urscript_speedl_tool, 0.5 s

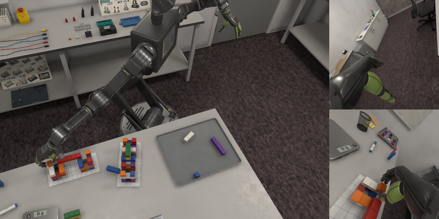R -529 1365 624, 0 100 -1, -92 0 -39, 33, tips 14 23 124, 23 71 125, 6 71 126, -10 42 58, -22 40 52. L 471 1102 1419, 0 100 0, -91 0 42, 96, tips 15 12 123, 21 -106 124, 4 -106 125, -13 -107 122, -28 -104 102. Base. Camera 1469, 5 81 59, 100 -6 0

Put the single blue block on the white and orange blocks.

speedl(in_tool([0.001, 0.000, -0.035, 0.00, 0.00, 0.00]), a=5) # right
rq_move(166) # right
set_thumb([0.000, 0.000, 0.000]) # right
set_index([0.000, -0.003, 0.000]) # right
set_middle([0.000, -0.003, 0.000]) # right
set_ring([0.000, -0.002, 0.011]) # right
set_little([0.001, 0.000, 0.010]) # right
speedl(in_tool([0.000, 0.000, 0.000, 0.00, 0.00, 0.00]), a=5) # left
rq_move(0) # left
set_thumb([0.000, 0.000, 0.000]) # left
set_index([0.000, 0.000, 0.000]) # left
set_middle([0.000, 0.000, 0.000]) # left
set_ring([0.000, 0.000, 0.000]) # left
set_little([0.000, 0.000, 0.000]) # left
set_base([0.000, 0.000, 0.000])
